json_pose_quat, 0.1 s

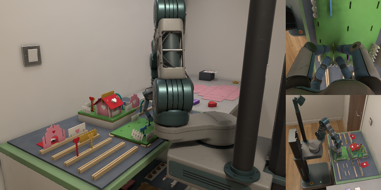R 370 -122 69, 1 1 -100, 70 -72 0, 28, tips 0 -24 158, 24 0 157, 0 24 158, -24 0 157. Base. Camera -152 761 470, 54 -80 -27, -83 -56 0
{"arm": {"position": [0.370, -0.122, 0.069], "rotation": [0.001, -0.927, -0.376, -0.006], "gripper": 0.028, "thumb": [0.000, -0.024, 0.158], "index": [0.024, 0.000, 0.157], "middle": [0.000, 0.024, 0.158], "ring": [-0.024, 0.000, 0.157]}, "base": [0.000, 0.000, 0.000]}

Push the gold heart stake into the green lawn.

{"arm": {"position": [0.370, -0.122, 0.074], "index": [0.025, 0.000, 0.157], "middle": [0.000, 0.023, 0.158]}}
